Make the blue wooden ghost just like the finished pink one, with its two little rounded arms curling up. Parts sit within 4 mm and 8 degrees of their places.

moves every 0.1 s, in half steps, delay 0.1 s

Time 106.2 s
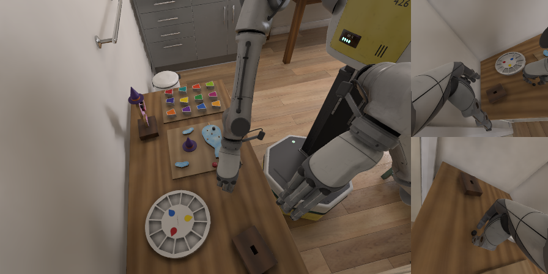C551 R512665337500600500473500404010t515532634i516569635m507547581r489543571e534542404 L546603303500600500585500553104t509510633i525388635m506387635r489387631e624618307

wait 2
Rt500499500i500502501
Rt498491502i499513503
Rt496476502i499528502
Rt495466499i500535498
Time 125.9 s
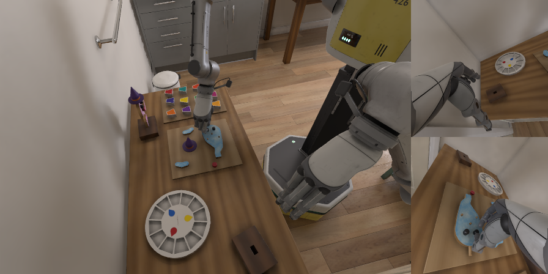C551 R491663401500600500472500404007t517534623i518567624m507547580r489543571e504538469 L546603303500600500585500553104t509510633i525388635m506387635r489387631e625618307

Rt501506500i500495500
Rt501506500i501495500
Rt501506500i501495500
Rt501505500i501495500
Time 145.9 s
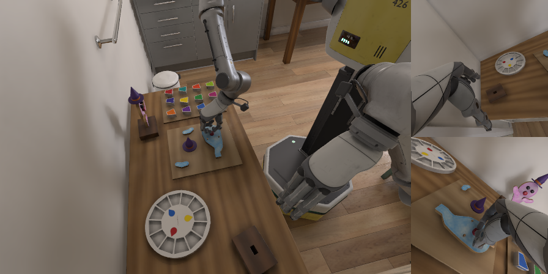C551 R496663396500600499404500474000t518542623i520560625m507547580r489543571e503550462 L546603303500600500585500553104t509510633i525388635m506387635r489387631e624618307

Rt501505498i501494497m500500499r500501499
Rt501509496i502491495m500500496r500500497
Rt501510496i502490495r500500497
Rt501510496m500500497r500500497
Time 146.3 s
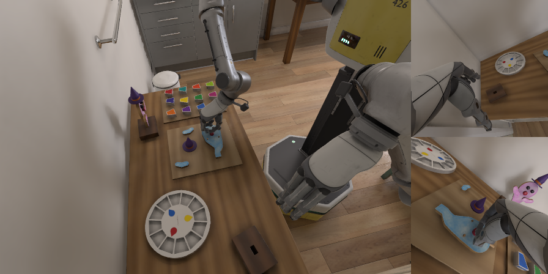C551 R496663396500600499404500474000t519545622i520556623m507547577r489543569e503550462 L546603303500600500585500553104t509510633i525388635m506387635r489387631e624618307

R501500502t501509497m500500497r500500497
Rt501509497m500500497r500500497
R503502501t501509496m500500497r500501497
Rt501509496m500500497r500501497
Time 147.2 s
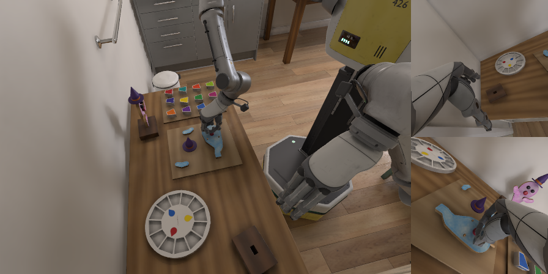C551 R496664396500600499404500474000t519545622i521556623m507548569r489545561e503550461 L546603303500600500585500553104t509510633i525388635m506387635r489387631e624618307

R501508502t501509496m500501499
R503508503t501509496
R503510503t501509497
Rt501509497
Rt501509497
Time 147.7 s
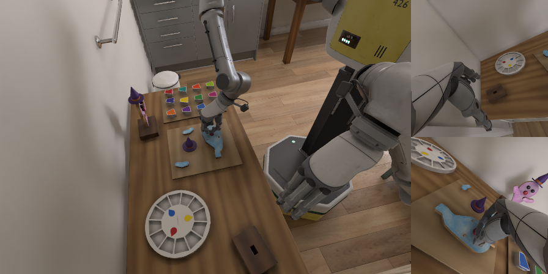C551 R496664396500600499403500474000t519545621i521556622m507549568r489547560e503551461 L546603303500600500585500553104t509510633i525388635m506387635r489387631e624618307

R503510501t501509497
Rt501509497
Rt501509497
Rt501509497
R501512504t501509497
Rt501509497
Rt501509497
Rt501509497
Rt501509497
R503510503t501509497
R503508503t501509497i501492497
R501500502t500502499i500499499m500499503r500498503
R499488503t498490501i498511501m500499506r500499505
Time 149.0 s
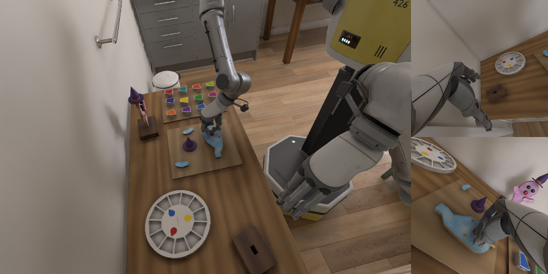C551 R496664396500600499403500474000t519545621i521556622m507549568r489547560e503551461 L546603303500600500585500553104t509510633i525388635m506387635r489387631e624618307

R495472504t497484501i498518502m500499511r500498509
R491462504501494502500t497485501i497515501m500499509r500499506
R489472504500484500500r500499505 L503496503
R485484506500474500500i499502500m500500502r500499503
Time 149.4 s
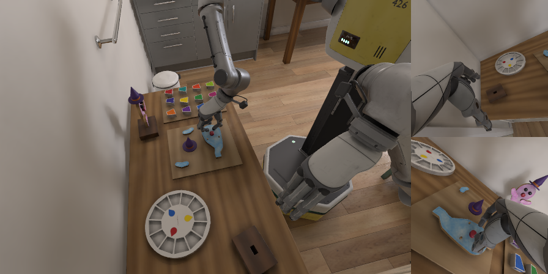C551 R495660397500600500404499472012t516531622i519572624m507547578r489544569e503547463 L546603303500600500585500553104t509510633i525388635m506387635r489387631e624618306

R483494506500470500500
R483496506500468500500
R485496506500468500500
R483496506500470500500
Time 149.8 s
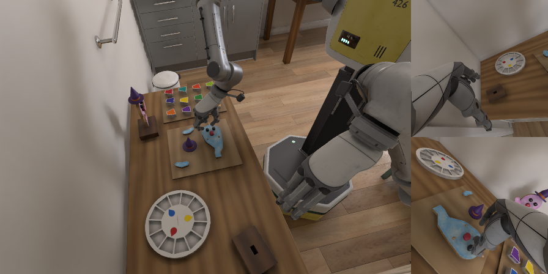C551 R491658398500600500412500453016t516528622i518574624m507547580r489543572e503544469 L546603303500600500585500553104t509510633i525388635m506387635r489387631e624618307

R484496504500470500500
R485498506500470500500
R485498506499470498500
R485498506499470498500
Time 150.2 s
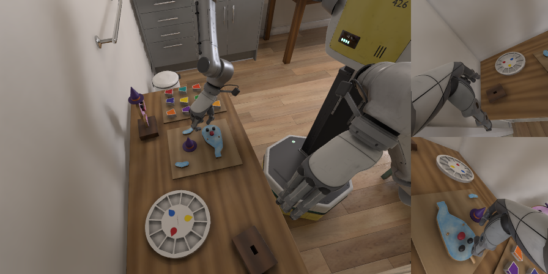C551 R487657398500600501425500434016t516528622i518574624m507547580r489543572e504541472 L546603303500600500585500553104t509510633i525388635m506387635r489387631e624618307

R485496506500468500500
R485498506500468500500
R483498506500470500500
R483498506500470500500
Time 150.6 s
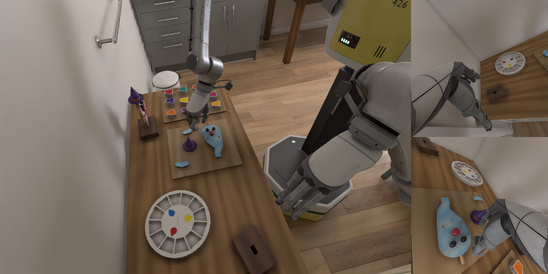C551 R484657399500600501442500419016t516528622i518574624m507547580r489543572e505537471 L546603303500600500585500553104t509510633i525388635m506387635r489387631e624618307

R484496504500470500500
R482496505500470500500
R485498506500470500500
R486500508500470500500
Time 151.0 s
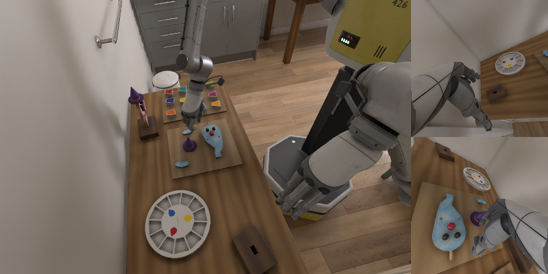C551 R480657400500600501461500408016t516528622i518574624m507547580r489543572e507532463 L546603303500600500585500553104t509510633i525388635m506387635r489387631e624618307

R483502506502470499500
R482502503502470499500
R481506501500470500500
R480512499500470500500
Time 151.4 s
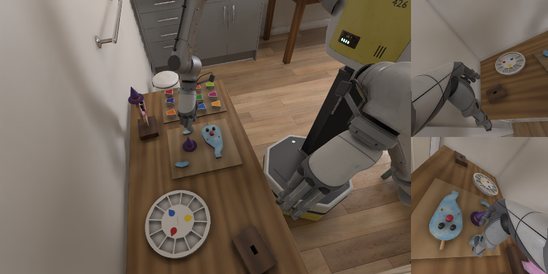C551 R476658401500600501483501402016t516528622i518574624m507547580r489543572e508533456 L546603303500600500585500553104t509510633i525388635m506387635r489387631e624618307

R478518500500468500500
R478518500500470500500
R481514501500474500500
R483510500500478500500
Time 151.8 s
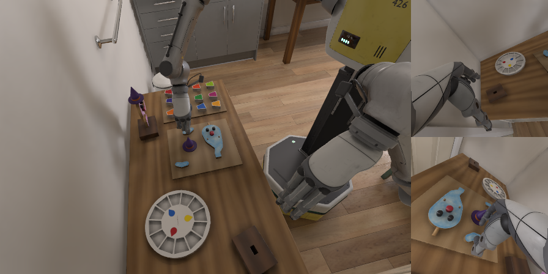C551 R471661401500600501506501400016t516528622i518574624m507547580r489543572e507540452 L546603303500600500585500553104t509510633i525388635m506387635r489387631e624618307

R490506502500484500500
R494504502500490500500
hold
hold
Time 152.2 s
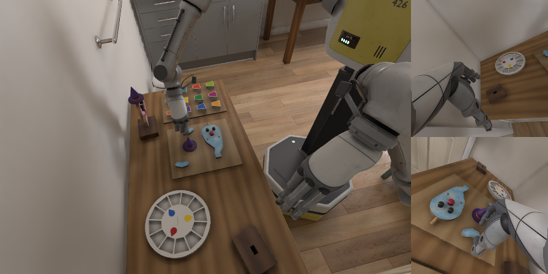C551 R468663401500600501518501402016t516528622i518574624m507547580r489543572e506545450 L546603303500600500585500553104t509510633i525388635m506387635r489387631e624618307

hold
hold
hold
R502498499
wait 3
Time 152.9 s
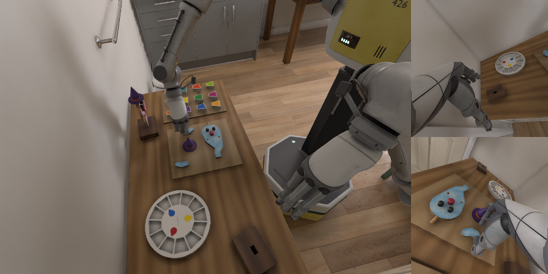C551 R468663401500600501518501402016t516528622i518574624m507547580r489543572e506545450 L546603303500600500585500553104t509510633i525388635m506387635r489387631e624618307

R502504499499500503500
R500512500
R500516500
R500516500498498501500
R501516502
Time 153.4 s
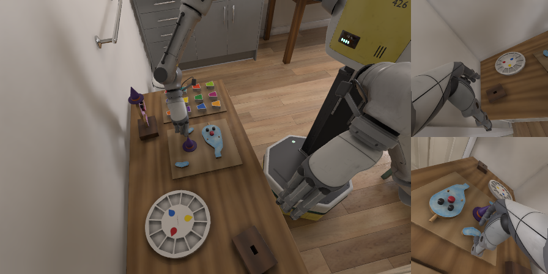C551 R468665400500600501518501402016t516528622i518574624m507547580r489543572e506547450 L546603303500600500585500553104t509510633i525388635m506387635r489387631e624618307

R501514502
hold
R503502501
hold
